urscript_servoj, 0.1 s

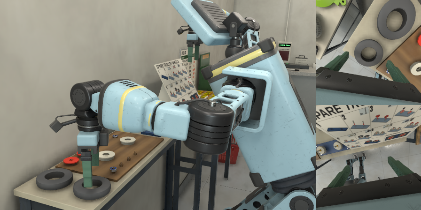R joints 17 129 44 113 -44 96 -135, 365 -300 285, 0 0 -100, 0 -100 0, 110. L joints 123 93 -87 101 -89 96 -146, 390 568 51, 0 0 -100, 42 -91 0, 110. Torso joints 380. Base. Camera -41 1190 421, 36 -90 -24, -93 -38 2
servoj([0.2979, 2.2430, 0.7635, 1.9718, -0.7754, 1.6835, -2.3572]) # right
rq_move(0) # right
servoj([2.1409, 1.6154, -1.5248, 1.7688, -1.5502, 1.6808, -2.5519]) # left
rq_move(0) # left
set_torso([0.380])
set_base([0.000, 0.000, 0.0000])

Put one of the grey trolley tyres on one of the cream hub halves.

servoj([2.1294, 1.6156, -1.5318, 1.7715, -1.5533, 1.6623, -2.5501]) # left
